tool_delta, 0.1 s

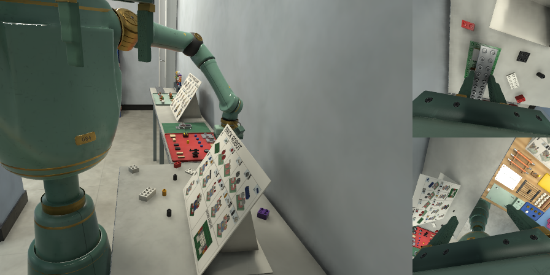R -129 39 430, 0 100 0, -56 0 -83, 110. L 109 467 1100, 0 100 0, -98 0 -20, 31. Base. Camera 567, 2 34 94, 100 -6 0

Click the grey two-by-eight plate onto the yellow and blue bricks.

R500500500 L503498500500500500490 B500500500
